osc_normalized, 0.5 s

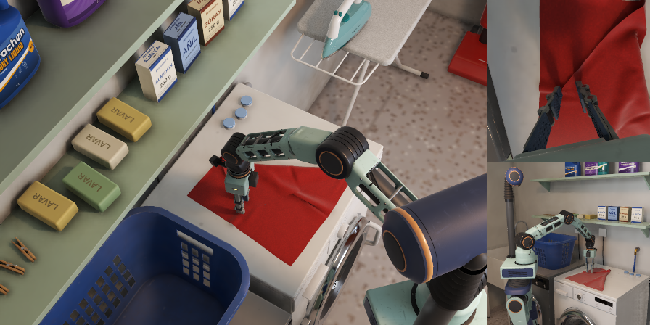R 525 376 885, 0 0 -100, 87 -49 0, 33. Camera -382 515 2478, 55 -9 -83, -23 -97 -4

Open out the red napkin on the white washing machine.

[0.004, 0.004, -0.037, 0.000, 0.000, 0.000, 0.52]
